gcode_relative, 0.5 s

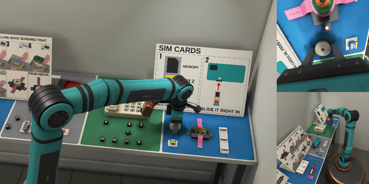R 632 -310 16, 0 0 -100, -91 -41 0, 55. Camera -457 -722 1312, 63 35 -69, 50 -86 2

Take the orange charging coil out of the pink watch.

G91 G1 X-0.4 Y0.5 Z8.4 A0.0 B0.0 C0.0 S62.1
